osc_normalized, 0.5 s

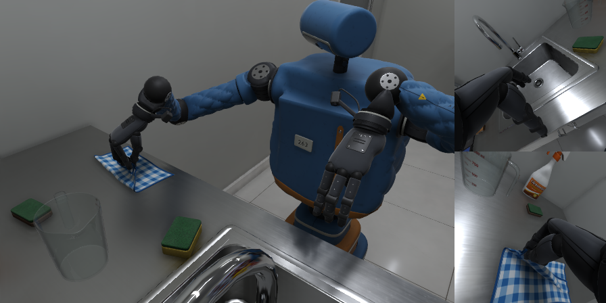R 569 -371 74, 0 -1 -100, 90 -44 1, 0, tips 16 39 124, 24 50 125, 6 50 125, -13 48 121. L 472 175 167, 0 0 -100, -100 0 0, 96, tips 17 13 122, 29 -106 123, 6 -107 125, -18 -107 121. Camera 994 329 563, -67 -55 -51, -63 78 -1

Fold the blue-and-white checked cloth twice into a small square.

[-0.231, 0.113, -0.157, -0.016, -0.076, 0.466, 1.00, 0.000, 0.000, 0.000, 0.000, 0.000, 0.000, 0.000, 0.000, 0.000, 0.000, 0.000, 0.000, 0.000, 0.000, 0.000, 0.000, 0.000, 0.000, -1.00, 0.000, 0.000, 0.000, 0.000, 0.000, 0.000, 0.000, 0.000, 0.000, 0.000, 0.000, 0.000]
